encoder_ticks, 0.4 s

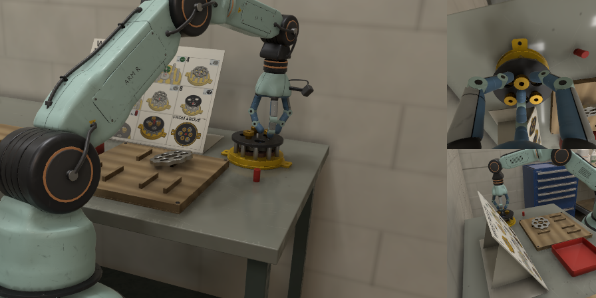R joints 41 37 57 8 77 -162, 469 -391 90, 0 0 -100, -51 86 0, 31, tips 0 -23 146, 21 12 146, -20 11 146. Torso joints 154. Base. Camera -703 -244 409, 95 -3 -31, -1 -100 6
2509,2471,2699,2136,2926,203,31,0,-23,146,21,12,146,-20,11,146,154,0,0,2048

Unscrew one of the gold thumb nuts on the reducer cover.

2509,2469,2703,2136,2922,703,34,0,-25,147,22,13,146,-22,12,147,154,0,0,2048
